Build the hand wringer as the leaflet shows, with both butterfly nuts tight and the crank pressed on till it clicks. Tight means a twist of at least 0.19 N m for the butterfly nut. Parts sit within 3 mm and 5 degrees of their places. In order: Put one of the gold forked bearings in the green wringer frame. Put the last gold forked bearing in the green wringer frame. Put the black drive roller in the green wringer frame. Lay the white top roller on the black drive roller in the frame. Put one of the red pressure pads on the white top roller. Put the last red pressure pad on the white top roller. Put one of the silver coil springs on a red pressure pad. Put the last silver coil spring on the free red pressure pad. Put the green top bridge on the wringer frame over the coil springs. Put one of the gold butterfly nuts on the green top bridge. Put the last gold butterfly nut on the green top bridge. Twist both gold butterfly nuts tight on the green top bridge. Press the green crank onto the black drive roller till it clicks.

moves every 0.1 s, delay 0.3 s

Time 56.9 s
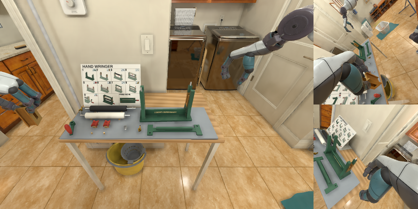C538 R590566383501600500455500589048t521524653i534593655m510592655e664522264 L389569336492597523403498476019t522462652i534422654m509423654e331535217 E496538

L550492514500508498500
L537491510500506498500
L523490506501504499500
L518490503501503500500
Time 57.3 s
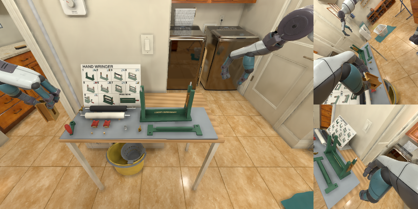C538 R590566383501600500455500589048t521524653i534593655m510592655e664522265 L406568341495597524401499484019t522462652i534422654m509423654e332536228 E496538

L518491503501503500500
L519492504500503499500
L518492504500503499500
L517491503500503500500
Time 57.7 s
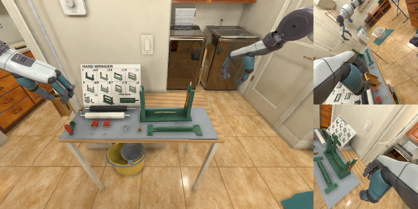C538 R590566383501600500455500589048t521524653i534593655m510592655e664522265 L416565343497597524400499490019t522462652i534422654m509423654e334535239 E496538

L515491502
L515492501500502500500
L514492501500502500500
L513492502500502500500
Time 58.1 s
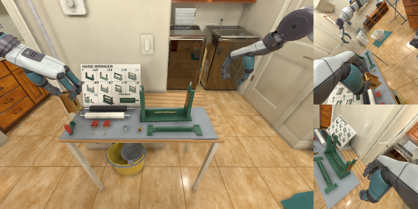C538 R590566383500600500455500589048t521524653i534593655m510592655e664522264 L424562345499597524400500495019t522462652i534422654m509423654e336534244 E496538

L512493502501502500500
L510494501501502500500
L509494500500502500500
L508494500
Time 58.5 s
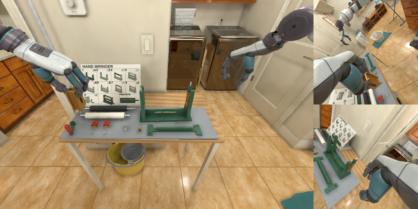C538 R590566383500600500455500589048t521524653i534593655m510592655e664522264 L429559346499597524400500497019t522462652i534422654m509423654e338532249 E496538

L508495500500501500500
L506495500
L505496500500501500500
L504496500
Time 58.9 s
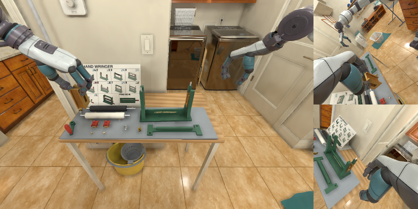C538 R590566383500600500455500589048t521524653i534593655m510592655e664522264 L433557346500597524400500500019t522462652i534422654m509423654e339530253 E496538

L503497500
hold
L501498499
hold
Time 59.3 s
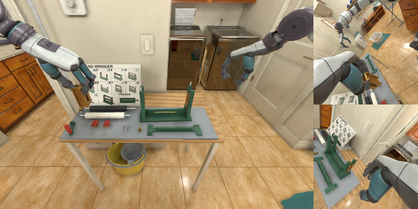C538 R590566383500600500455500589048t521524653i534593655m510592655e664522264 L435556346500597524400500501019t522462652i534422654m509423654e340529254 E496538

hold
L499499498
L494502492500497500500e496497487
L487505483500494500500e490497472
L477508471500490500500
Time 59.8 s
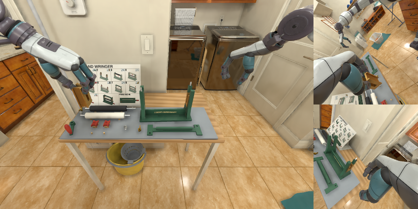C538 R590566383500600500455500589048t521524653i534593655m510592655e664522264 L435556346500597524400500501019t522462652i534422654m509423654e340529254 E496538

L469509461500487500500
L465512456500485500500
L465513455500484500500
L466514456500484500500
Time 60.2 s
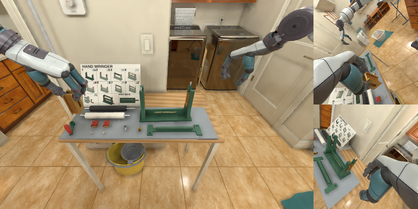C538 R590566383500600500455500589048t521524653i534593655m510592655e664522264 L428559338497597524401499490019t522462652i534422654m509423654e336529244 E496538

L468514458500485500500
L471512462499486500500
L474509467499488500500t503464485i497520493m499518491
L481506477499491500500
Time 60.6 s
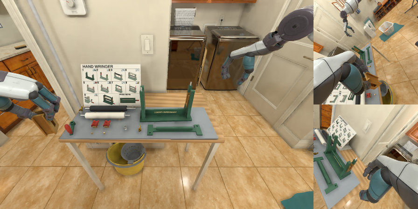C538 R590566383500600500455500589048t521524653i534593655m510592655e664522264 L413566319492597523406500467019t522462652i534422654m509423654e331537215 E496538

L487504485500494500500e503505475
L494501493
hold
hold
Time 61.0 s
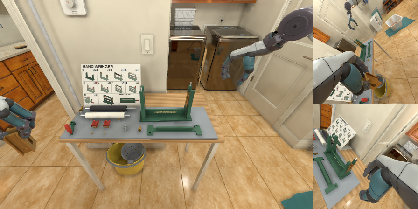C538 R590566383500600500455500589048t521524653i534593655m510592655e664522265 L403570307489597522412500452019t522462652i533422654m509423654e332545193 E496538

hold
hold
hold
Re500500500 Le500505503
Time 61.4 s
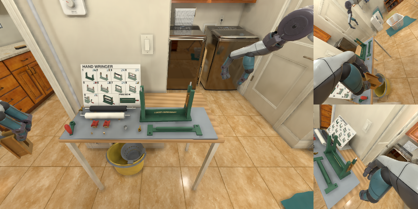C538 R590566383500600500455500589048t521524653i534593655m510592655e664522264 L402570306488597522413500451019t522462652i533422654m509423654e332546189 E496538

hold
Re500500500 Le500509504
hold
L500499500e500509503
Le500509503
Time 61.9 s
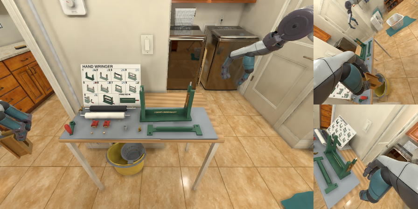C538 R590566383500600500455500589048t521524653i534593655m510592655e664522264 L402570306488597522413500451019t522462652i533422654m509423654e332547190 E496538

hold
Le500508503
hold
Le500510504
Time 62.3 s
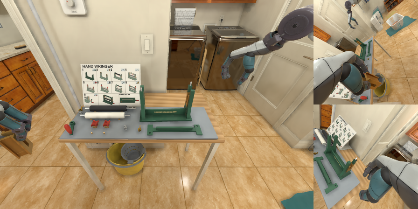C538 R590566383500600500455500589048t521524653i534593655m510592655e664521264 L402570306488597521413500451019t522462652i533422654m510423654e332550191 E496538

hold
Le501509506
hold
Le501510506
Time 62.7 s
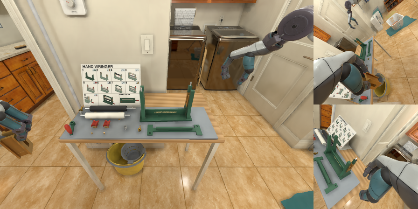C538 R590566383500600500455500589048t521524653i534593655m510592655e664521264 L402570306488597521413500451019t522462652i533422654m510423654e332554192 E496538

hold
Le501511506
Le501511506
Le501512505
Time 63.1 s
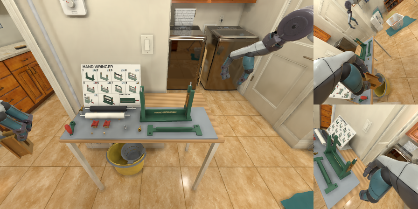C538 R590566383500600500455500589048t521524653i534593655m510592655e664522265 L402571306488597521413500451019t522462652i533422654m510423654e332558194 E496538

Le501511505
Le502512508
Le502512508
Le502513507
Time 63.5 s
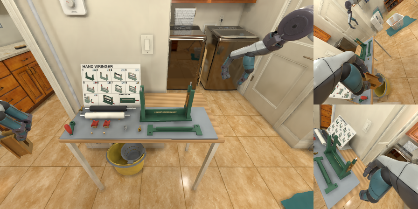C538 R590566383500600500455500589048t521524653i534593655m510592655e664521264 L402570306488597521413500451019t522462652i533422654m510423654e333562196 E496538

Le502514508
Le503514510
Le503515510
Le504516510
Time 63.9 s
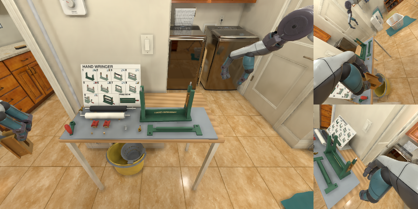C538 R590566383501600500455500589048t521524653i534593655m510592655e664521264 L402571306488597522413500451019t522462652i533422654m510423654e334568199 E496538

Le504518511
Le505518513
Le506519514
Le507520515
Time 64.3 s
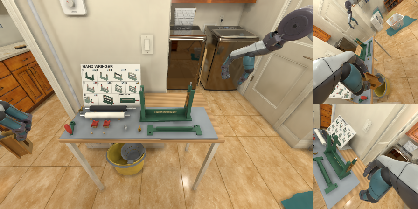C538 R590566383501600500455500589048t521524653i534593655m510592655e664521264 L402570306488597521413500451019t522462652i533422654m510423654e335575203 E496538

Le508521516
Le508521517
Le507517515
hold
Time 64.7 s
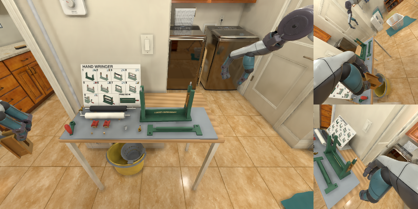C538 R590566383501600500455500589048t521524653i534593655m510592655e664521264 L402570306488597522413500451019t522462652i533422654m510423654e338584208 E496538

hold
hold
L507497507499501500500
L514495516499502500500
